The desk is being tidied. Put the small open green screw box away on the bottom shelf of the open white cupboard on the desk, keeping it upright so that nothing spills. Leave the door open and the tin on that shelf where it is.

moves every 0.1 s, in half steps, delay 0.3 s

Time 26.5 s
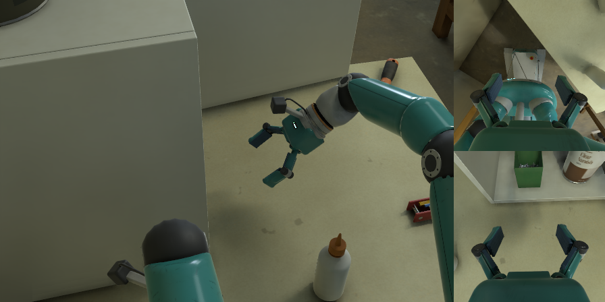C547 R513715448425564482477500597096e579655394 L485689341500600500552500585096e504629272

hold
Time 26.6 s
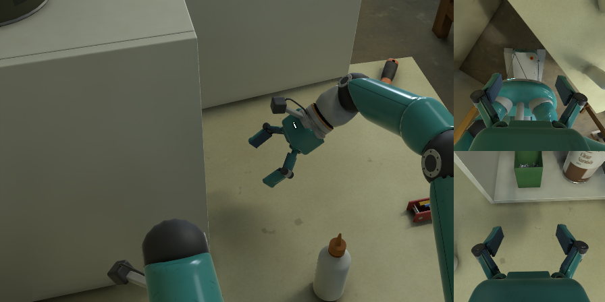C547 R513715448425564482477500597096e579655394 L485689341500600500552500585096e504629272

done
